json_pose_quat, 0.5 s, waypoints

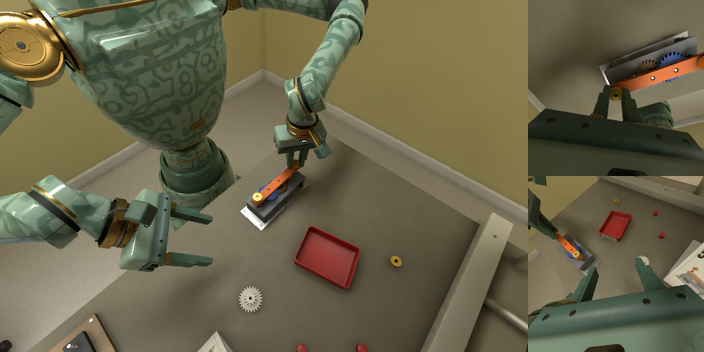R 495 -225 178, 48 56 -67, 77 -64 1, 66. L 470 78 92, 1 0 -100, -58 -82 -1, 21. Base. Camera 677 -265 588, -39 42 -82, 73 68 0
{"right": {"position": [0.495, -0.225, 0.178], "rotation": [0.167, -0.828, -0.387, -0.370], "gripper": 0.066}, "left": {"position": [0.470, 0.078, 0.092], "rotation": [0.003, -0.953, 0.302, -0.003], "gripper": 0.021}, "base": [0.000, 0.000, 0.000]}

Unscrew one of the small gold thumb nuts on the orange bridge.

{"right": {"position": [0.495, -0.224, 0.178]}, "left": {"position": [0.469, 0.078, 0.093], "rotation": [-0.001, -0.965, -0.262, -0.002], "gripper": 0.016}}
